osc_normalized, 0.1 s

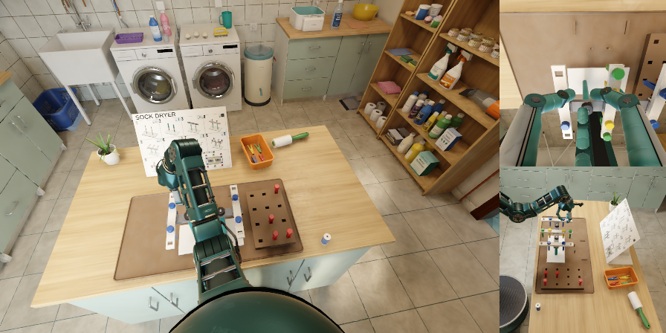R 520 268 1095, 1 -1 -100, -30 -96 1, 28, tips 0 -22 152, 20 11 152, -19 11 152. Base. Head 5 49. Camera 107 8 1735, 66 5 -75, 8 -100 0

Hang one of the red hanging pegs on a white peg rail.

[0.063, -0.150, 0.046, 0.000, 0.009, 0.015, 0.56, 0.000, 0.000, 0.000, 0.000, 0.000, 0.000, 0.000, 0.000, 0.000, 0.000, 0.000, 0.000, 0.000, 0.000]
